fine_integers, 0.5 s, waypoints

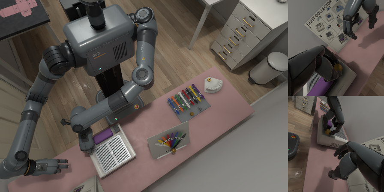R 390 -496 115, 1 0 -100, 56 83 1, 52, tips 17 12 124, 27 81 125, 6 81 125, -13 40 66. L 388 -325 112, 3 -1 -100, -93 37 -3, 19, tips 16 -26 123, 25 -62 125, 6 -60 125, -14 -43 56. Base. Camera 612 -144 1043, -31 23 -92, 54 84 3
39048,-49615,11546,9188,29995,100,5200,1718,1248,12368,2665,8093,12481,560,8103,12451,-1311,4022,6636,38756,-32500,11232,-17573,25826,-328,1874,1634,-2557,12329,2484,-6185,12491,560,-5976,12481,-1358,-4306,5629,0,0,0

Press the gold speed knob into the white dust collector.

39033,-49611,11547,9188,29993,93,5198,1747,1219,12370,2627,8092,12483,560,8094,12452,-1317,4021,6646,38808,-32499,10969,-17575,25817,-337,374,1930,-4644,11728,2383,-4916,12081,560,-5224,12180,-1350,-4315,5631,0,-3,2
